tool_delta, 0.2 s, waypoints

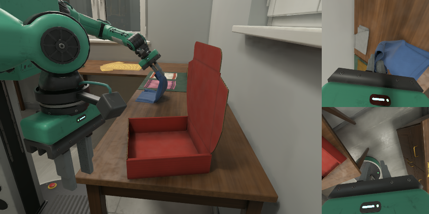R -132 234 266, 0 100 0, -35 0 -94, 30. L 8 252 1053, 64 77 -7, -76 64 9, 7. Base. Camera 404, 1 39 92, 100 -2 0

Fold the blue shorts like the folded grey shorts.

R500500500500500499500 L503523481500500500501 B500500500
